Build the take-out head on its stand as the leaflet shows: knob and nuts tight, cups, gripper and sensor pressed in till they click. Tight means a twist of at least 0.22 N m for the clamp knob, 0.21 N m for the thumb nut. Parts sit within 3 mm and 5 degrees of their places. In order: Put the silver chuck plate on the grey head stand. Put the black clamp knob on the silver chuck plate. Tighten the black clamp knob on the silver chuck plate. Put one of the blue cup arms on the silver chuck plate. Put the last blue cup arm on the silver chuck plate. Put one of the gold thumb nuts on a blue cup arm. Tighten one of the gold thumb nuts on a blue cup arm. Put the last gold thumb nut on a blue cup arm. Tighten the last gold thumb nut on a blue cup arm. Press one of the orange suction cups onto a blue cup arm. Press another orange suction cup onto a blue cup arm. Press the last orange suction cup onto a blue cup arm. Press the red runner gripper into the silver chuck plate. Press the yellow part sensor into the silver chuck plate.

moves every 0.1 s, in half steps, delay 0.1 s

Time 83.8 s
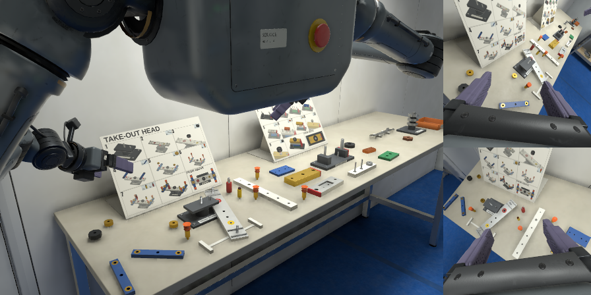C521 R543582541436576509519504598094e625529472 L428597460538555574592477470094e413565335

hold
B501496498
B505486491
B510473483
B515461476
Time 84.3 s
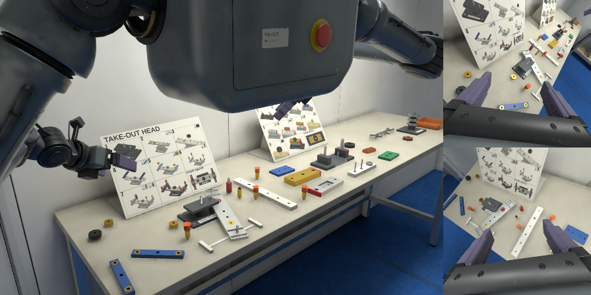C521 R548582544436576510521504598094e627529472 L431597465539555574592477468094e414565339

B517452471
B519446467
B519445466
B519447468
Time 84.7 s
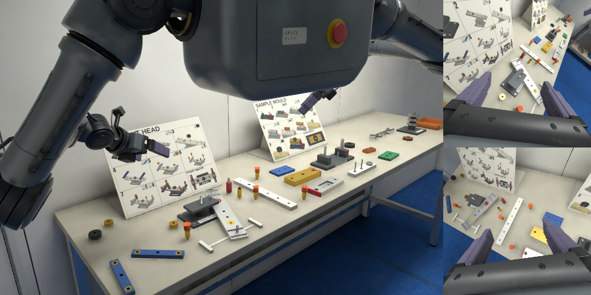C521 R575582560438576517530504595094e645529480 L451597492546555570589477460094e421565366

B517452471
B514461476
B510473483
B505486491
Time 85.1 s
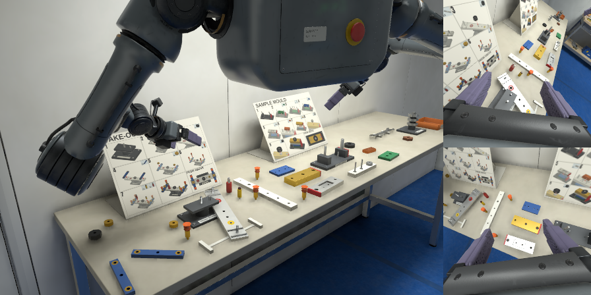C521 R600581573439576522538504592094e665529487 L472597515552555566585477452094e431565393

hold
hold
hold
hold
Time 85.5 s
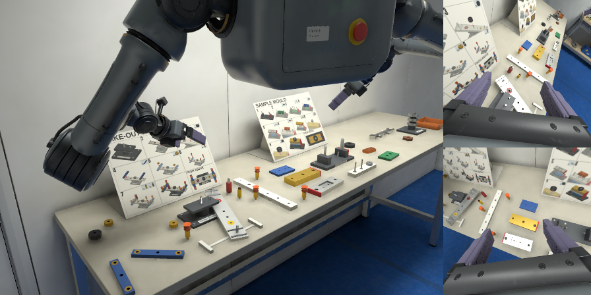C521 R602582573439576522539504592094e668529488 L473597517552555565584477452094e433565398

hold
hold
E502500
E518500
E546500
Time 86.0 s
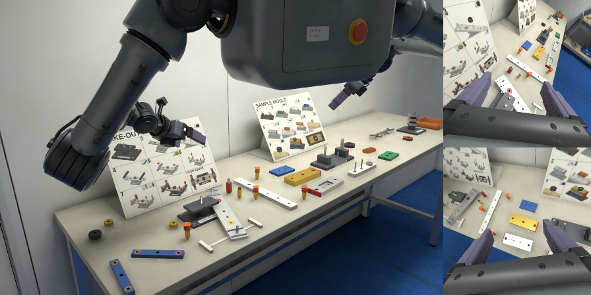C521 R603582573439576522539504592094e668529488 L473597517552555565584477452094e433565398

E580500
E607500
E621500
E619500
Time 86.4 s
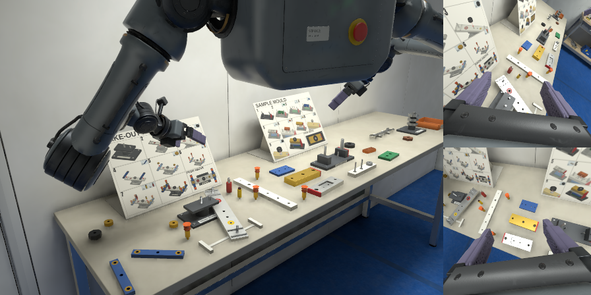C521 R603582573439576522539504592094e668529488 L473597517552555565584477452094e433565398

E601500
E569500
hold
hold
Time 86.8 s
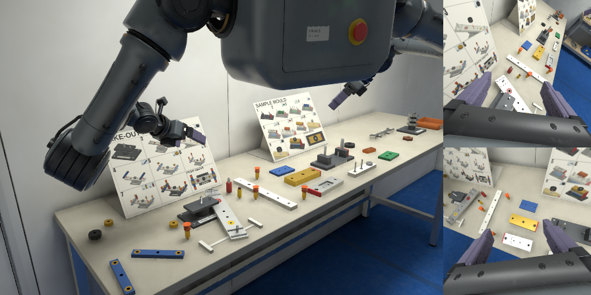C521 R603582573439576522539504592094e668529488 L473597517552555565584477452094e433565398

hold
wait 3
L498498499500500500460
L497494495494494501460
L493494489487488503460
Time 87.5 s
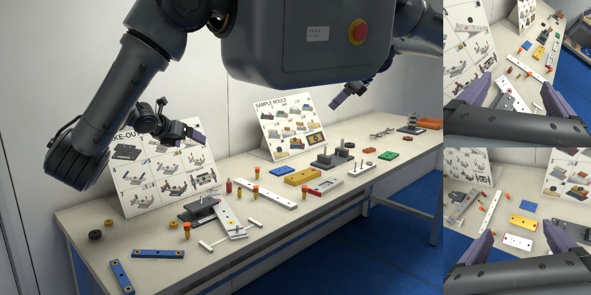C521 R603582573439576522539504592094e668529488 L473596517552555565584477452094e433565398

L487512478478476508500
L480536468468464510460
L476556460467454512470
L472566459468448513500
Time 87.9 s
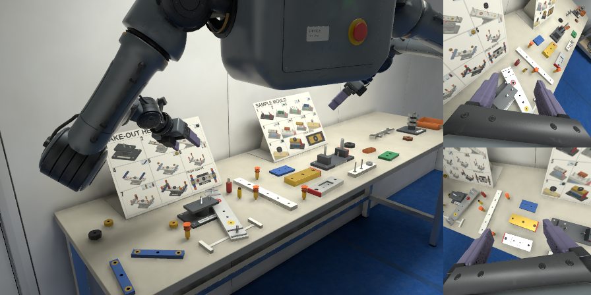C521 R603582573439576522539504592094e668529488 L470599512538568563593475472061e433564395

L472568459473444514500
L472568461479444516500
L478564464484450516500
L482558469490458515500
